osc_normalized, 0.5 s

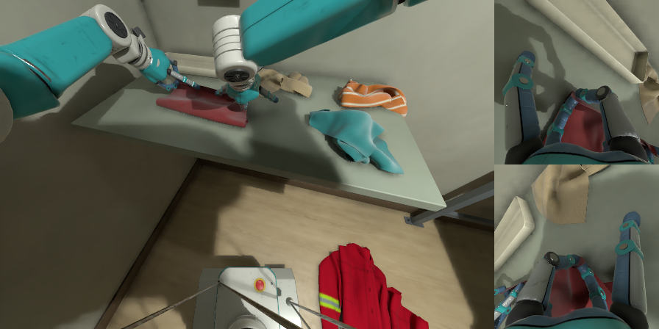R 595 2 800, 68 -8 -73, -72 13 -68, 0, tips 0 -4 119, 84 0 118, 0 7 121, -84 0 118. L 694 225 800, 62 -28 -73, 64 -35 68, 0, tips 0 7 120, 77 0 121, 0 -5 119, -78 0 121. Base. Head 0 52. Camera 152 0 1054, 61 0 -79, 0 -100 0

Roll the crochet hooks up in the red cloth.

[0.029, -0.020, 0.059, 0.000, 0.000, 0.000, 0.49, 0.000, -0.161, 0.058, 0.032, 0.000, -0.026, 0.000, 0.202, 0.093, -0.035, 0.000, -0.025, 0.040, 0.003, 0.065, 0.000, 0.000, 0.000, 0.50, 0.000, 0.147, 0.054, 0.071, 0.000, -0.058, 0.000, -0.181, 0.082, -0.059, 0.000, -0.044, 0.000, 0.000, 0.000, 0.000, 0.000]
